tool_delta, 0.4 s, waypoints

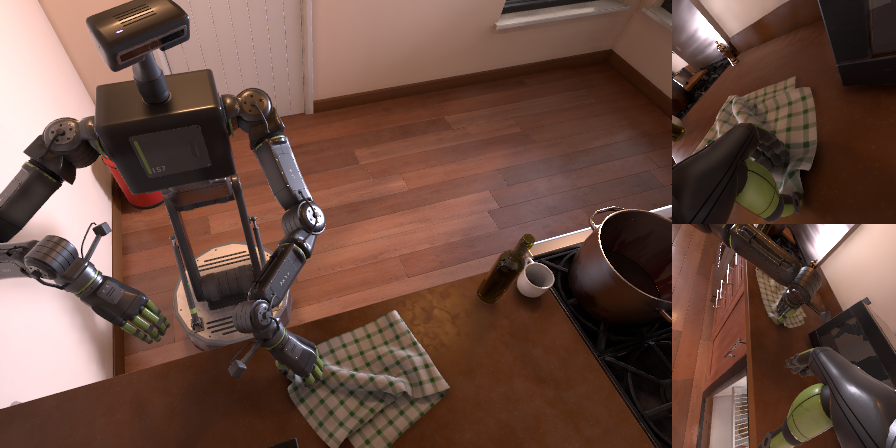R -397 864 356, -3 100 -8, 95 0 -30, 96, tips 15 -12 123, 21 106 124, 4 106 125, -13 107 122, -28 104 102. L -59 1011 277, -2 100 -6, -92 1 39, 45, tips 15 -16 125, 21 -76 125, 4 -76 125, -12 -77 122, -27 -82 111. Camera 1946, 3 81 58, 100 -3 0

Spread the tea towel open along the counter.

R500500500500500500500t500500500i500500500m500500500r500500500l500500500 L500500500500500500486t500493500i500508500m500508500r500508500l500493498
